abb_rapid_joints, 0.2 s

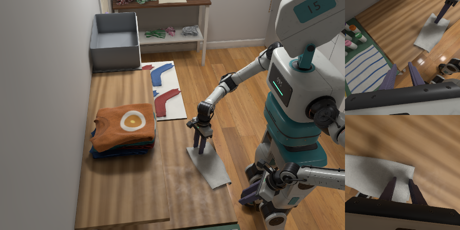R joints 37 22 -55 96 -139 95 35, 446 -96 780, 8 6 -99, 31 -95 -3, 43. L joints 42 101 -69 138 70 -36 9, 350 310 912, 41 -29 -86, -58 -82 0, 40. Torso joints 401. Base. Camera 751 1005 2006, -11 -74 -66, -99 15 0
T_ROB_R: MoveAbsJ [37.3,22.1,-54.9,95.7,-139.1,94.6,35.4], vmax, fine, tool0;
T_ROB_R: g_MoveTo 42.8;
T_ROB_L: MoveAbsJ [42.4,101.3,-69.4,137.7,70.4,-36.3,9.3], vmax, fine, tool0;
T_ROB_L: g_MoveTo 39.9;
Set_torso [401.2];
Set_base [0.0,0.0,0.0];

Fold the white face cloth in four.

T_ROB_R: MoveAbsJ [37.9,22.4,-53.7,94.0,-136.5,94.9,33.6], vmax, fine, tool0;
T_ROB_R: g_MoveTo 46.8;
T_ROB_L: MoveAbsJ [42.4,101.3,-69.4,137.7,70.5,-36.3,9.3], vmax, fine, tool0;
